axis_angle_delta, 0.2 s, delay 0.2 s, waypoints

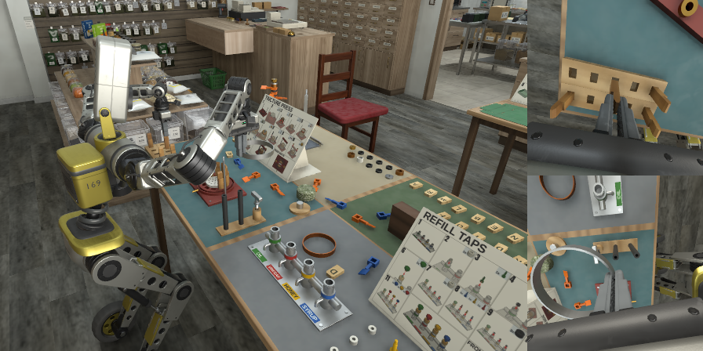R 318 -377 299, 0 0 -100, -100 4 0, 3. L 399 335 119, 0 0 -100, -17 -99 0, 8. Base. Camera -343 -1265 817, 57 67 -48, 76 -65 0

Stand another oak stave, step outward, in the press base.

right position: 0.0 0.0 0.1; rotation: 0.08 -0.11 0.99 0.6; gripper: 0.0
left position: -0.2 -0.8 7.8; rotation: 0.63 0.74 -0.21 0.1; gripper: 0.0
